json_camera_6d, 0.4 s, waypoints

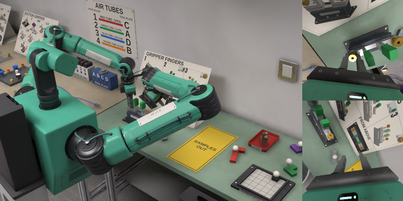R 68 -4 1881, 30 42 85, 71 -70 9, 43. L -104 17 2076, 6 87 50, 27 46 -84, 24. Base. Camera 1128, -6 -87 -50
{"right": {"position": [0.068, -0.004, 1.881], "rotation": [-0.635, -0.578, 0.511, 0.711, -0.697, 0.095], "gripper": 0.043}, "left": {"position": [-0.104, 0.017, 2.076], "rotation": [0.962, -0.184, 0.203, 0.267, 0.464, -0.844], "gripper": 0.024}, "base": [0.000, 0.000, 0.000]}

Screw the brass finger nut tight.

{"right": {"position": [0.068, -0.004, 1.881], "rotation": [-0.635, -0.579, 0.511, 0.711, -0.697, 0.095], "gripper": 0.043}, "left": {"position": [-0.105, 0.017, 2.075], "rotation": [0.812, 0.247, -0.529, -0.581, 0.434, -0.689], "gripper": 0.000}, "base": [0.000, 0.000, 0.000]}
